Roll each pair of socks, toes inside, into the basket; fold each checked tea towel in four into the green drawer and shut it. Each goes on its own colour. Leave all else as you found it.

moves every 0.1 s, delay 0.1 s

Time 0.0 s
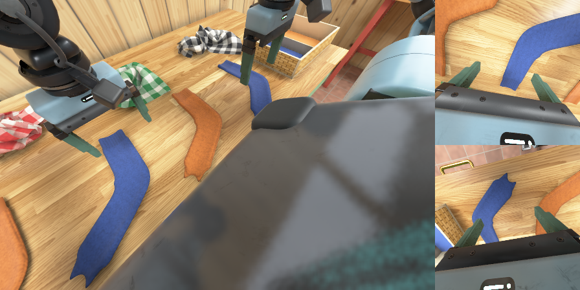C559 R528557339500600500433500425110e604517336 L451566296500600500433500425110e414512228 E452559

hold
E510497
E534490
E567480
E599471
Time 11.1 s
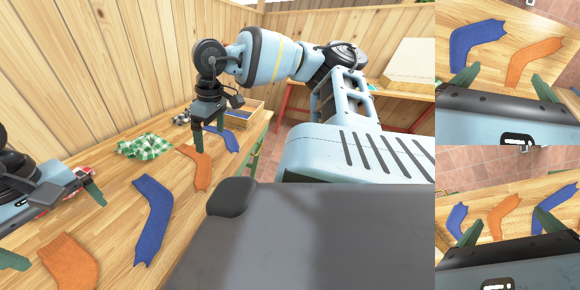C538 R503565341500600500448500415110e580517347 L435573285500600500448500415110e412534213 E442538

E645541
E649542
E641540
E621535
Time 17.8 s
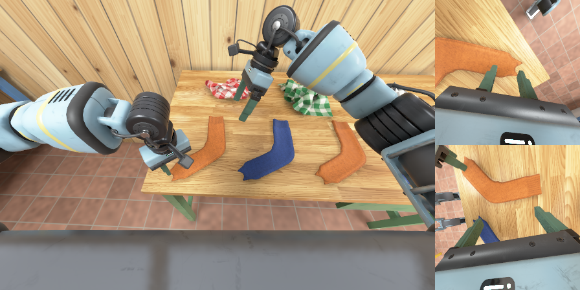C555 R518581343468593484495515599110e587550298 L470604301500600499418500443044e394548288 E500555

R487506510506500488500e476483506
R490505509506500489500e479485504
R493504508506500490500e481488503
R494501508505501491500e484488501
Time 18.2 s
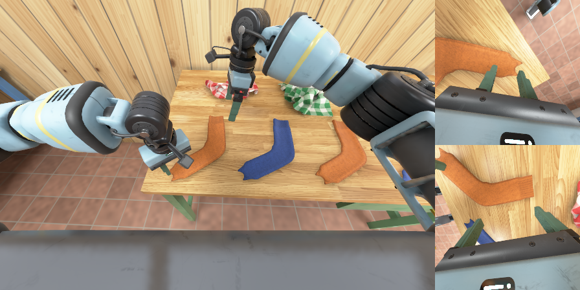C555 R512584347487599492497508600110e576543301 L470604301500600500418500443044e394548288 E500555

R496502507504501493500e486491502
R497500505504500494500e490493501
R499499504503500496500e494495500
R500499503502500498500
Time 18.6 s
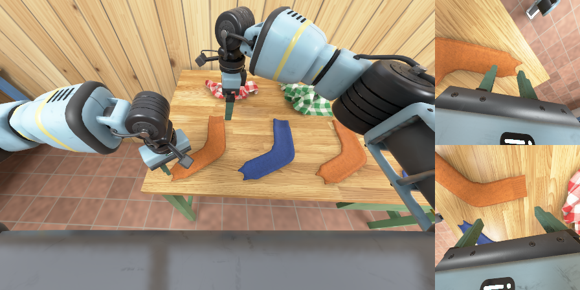C555 R510584350498600499499501600110e570539301 L470603301500600500418500443044e394548288 E500555

R500500501501500499500
hold
hold
R495508503500500500487
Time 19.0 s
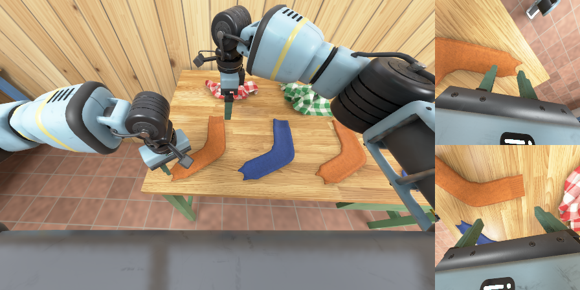C555 R510584351500600500499500600110e569538301 L470604301500600500418500443044e394548288 E500555

R491516506500500500474
R490520507
R491519507500500500480
R491519506
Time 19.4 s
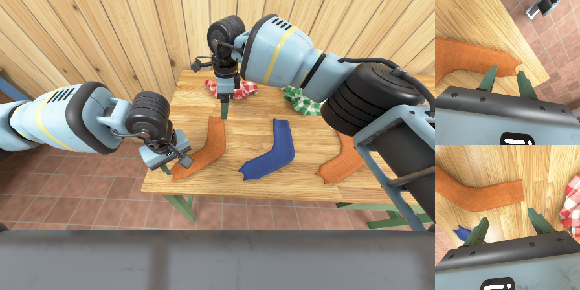C555 R507590353500600500499500600084e564541302 L470604301500600500418500443044e394548288 E500555

R491518506500500500487
R491518507
R490518507500500501487
R490519507
